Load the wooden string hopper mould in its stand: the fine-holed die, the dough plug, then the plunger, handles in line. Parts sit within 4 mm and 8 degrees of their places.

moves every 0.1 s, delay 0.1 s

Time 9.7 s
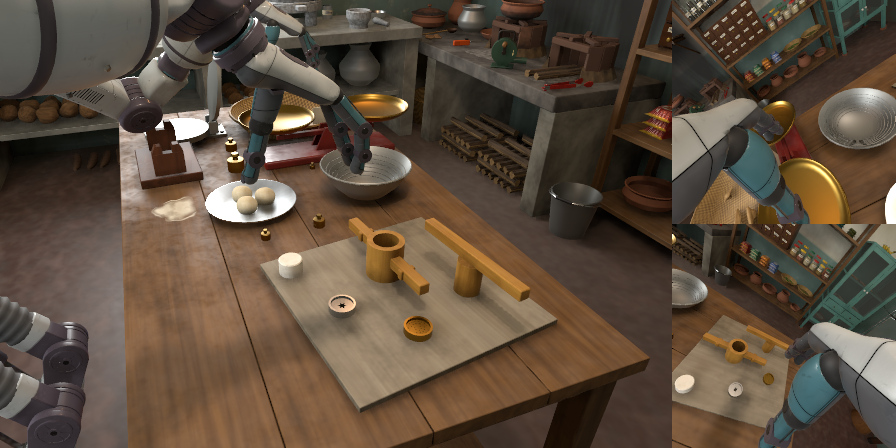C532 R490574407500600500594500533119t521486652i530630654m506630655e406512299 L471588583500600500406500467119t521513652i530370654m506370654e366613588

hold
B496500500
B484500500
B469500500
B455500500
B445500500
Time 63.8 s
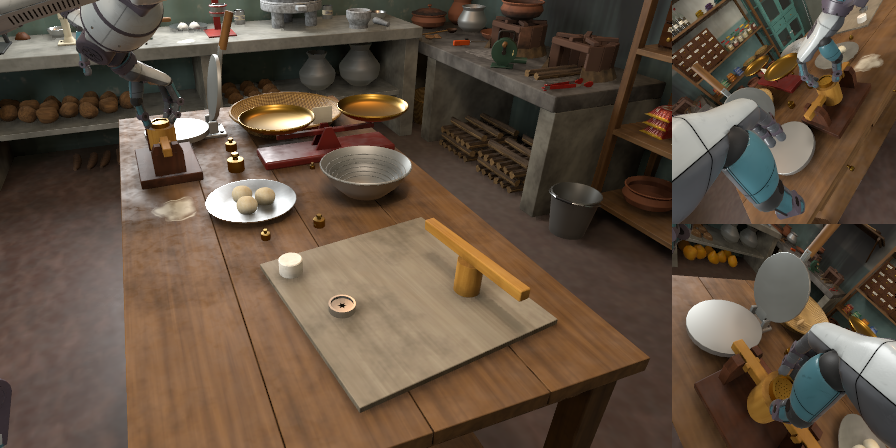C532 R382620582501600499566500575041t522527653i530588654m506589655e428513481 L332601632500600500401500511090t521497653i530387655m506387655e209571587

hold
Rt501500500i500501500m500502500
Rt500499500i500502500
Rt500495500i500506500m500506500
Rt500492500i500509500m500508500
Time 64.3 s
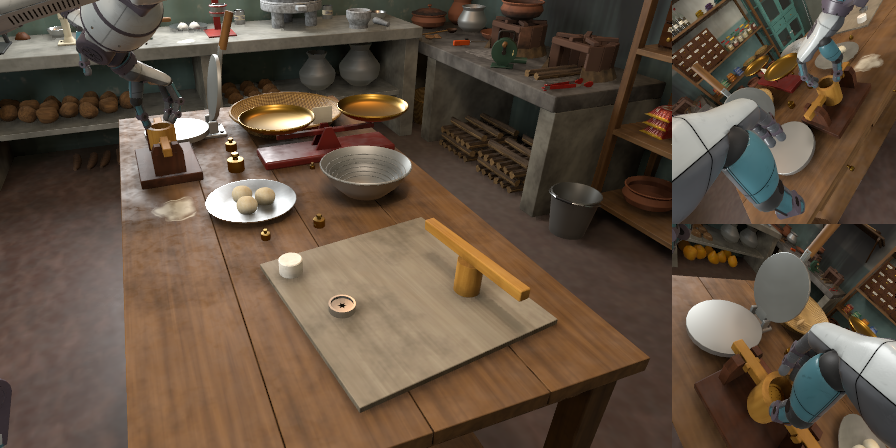C532 R382620582501600499566500575044t522525653i530589654m506591655e428513481 L332601632500600500401500511090t521497653i530387655m506387655e209571587

Rt500494500i500506500m500508500
hold
Rm500501500
Rm500499500
hold
Rm500499500
Rm500499500
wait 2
R500497500t500499500i500502501m500501500
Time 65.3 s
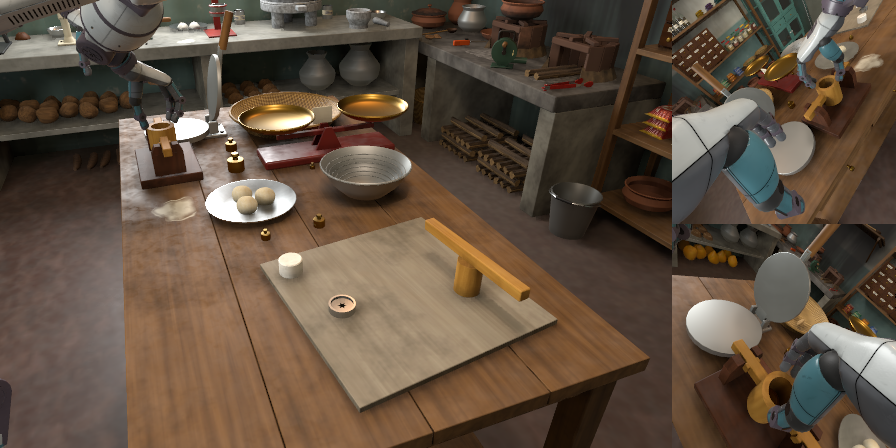C532 R382620582501600499566500575059t522518653i530597654m506598655e428513481 L332601632500600500401500511090t521497653i530387655m506387655e209571587

R500492499
R500486499i500501500
R501482499
R505477498500501501500
R511473497
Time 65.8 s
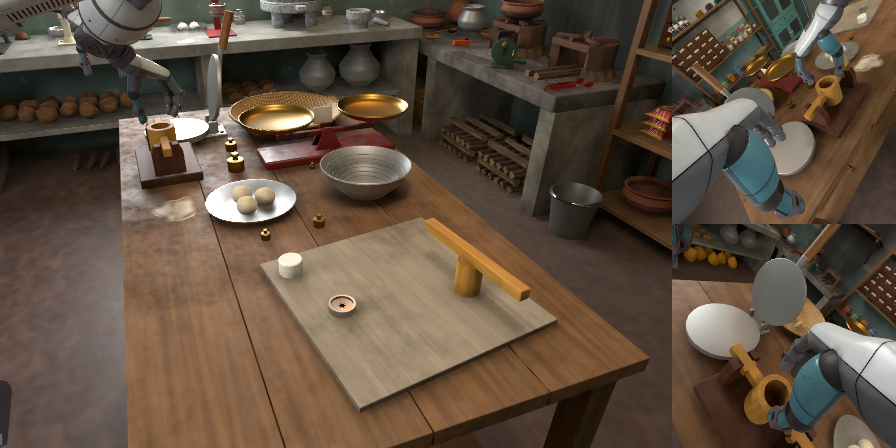C532 R382615582501600499566500575061t521517653i530599655m506599655e428510479 L332601632500600500401500511090t521497653i530387655m506387655e209571587

R518475495500502501500
R522481493
R522487493500501500500
R518489496
R512493497500501500500
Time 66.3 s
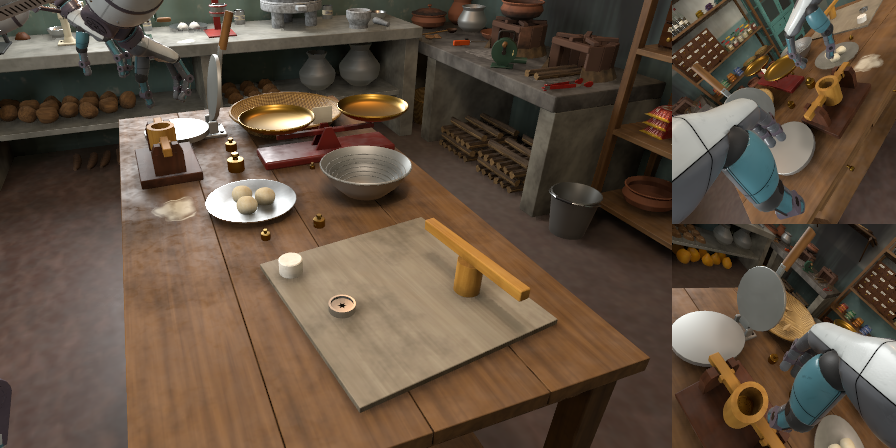C532 R391604579500600500568500573061t522517653i530599655m506599655e431505469 L332601632500600500401500511090t521497653i530387655m506387655e209571587

R508496498
R504498498
hold
R500500500
Re502504499
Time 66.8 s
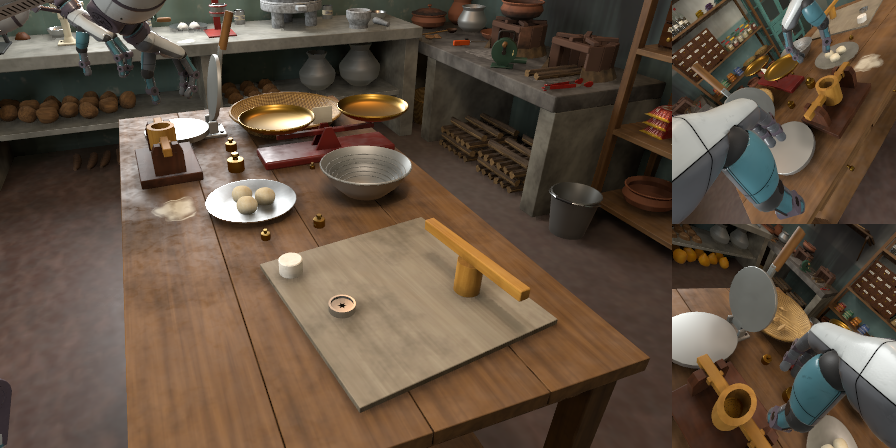C532 R395601578499600500569500573061t522517653i530599655m506599655e432505465 L332601632500600500401500511090t521497653i530387655m506387655e209571587

hold
hold
R503500497t500498500i500502500m500501500
R506500492m500502500
R511500485500501500500
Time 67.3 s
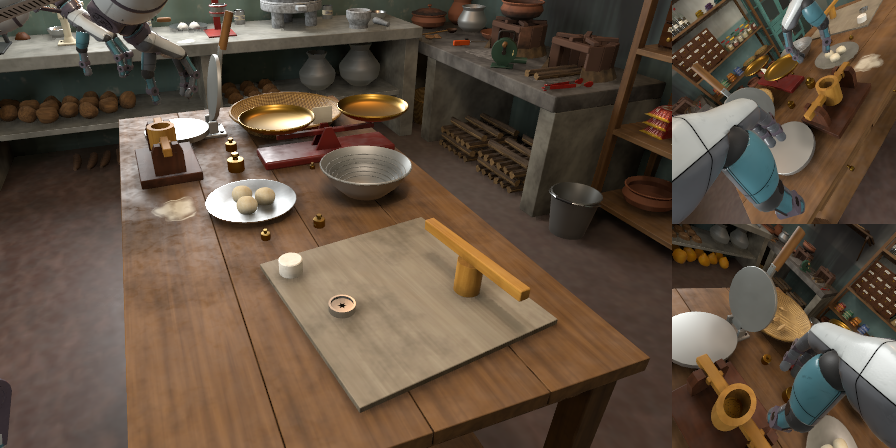C532 R395602578500600500569500573062t522517653i530599655m506599655e433506465 L332601632500600500401500511090t521497653i530387655m506387655e209571587

R515501478500502500500
R520502470500502500500
R524503464500502500500
R526503457500503500500
R527504453500503500500e512520442
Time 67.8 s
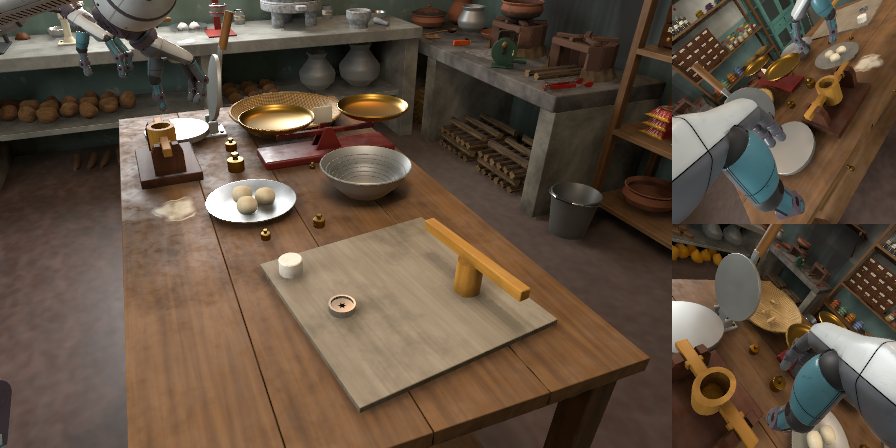C532 R404602565500600500571500571065t521515653i530600655m506601655e438509449 L332601632500600500401500511090t521497653i530387655m506387655e209571587

R529504453500503500500
R531504454499503500500
R531503455499503500500
R530504455499503500500
R530503455499504500500
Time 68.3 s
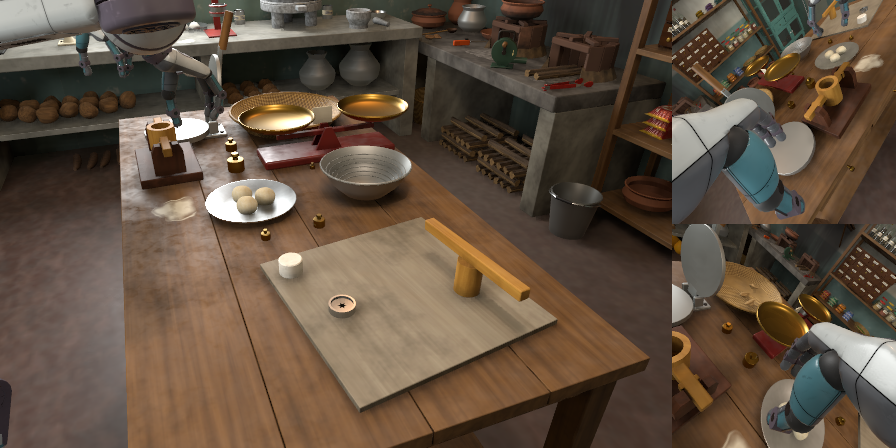C532 R419604541500600501574500567065t521515653i530601655m506601655e442521418 L332600632500600500401500511090t521497653i530387655m506387655e209571587

R531503454499504500500
R532503455500503500500
R532503455500503500500
R532502456499503500500
R532502456499503500500e475546453
